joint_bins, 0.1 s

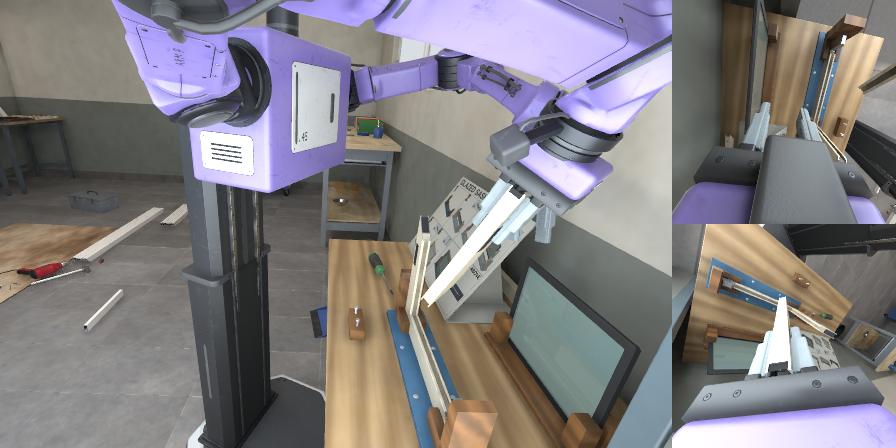R joints 115 49 64 96 -16 -99 6, 466 -167 355, -31 35 -88, -81 38 44, 22. L joints 108 24 66 91 -53 -67 13, 536 9 290, 10 -27 -96, -92 -39 1, 40. Torso joints 837. Base. Camera 429 -604 496, -35 86 -37, 92 40 5

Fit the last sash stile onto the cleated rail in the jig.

128 127 129 130 122 126 120 0 123 116 126 106 136 114 124 107 128 128 128 128
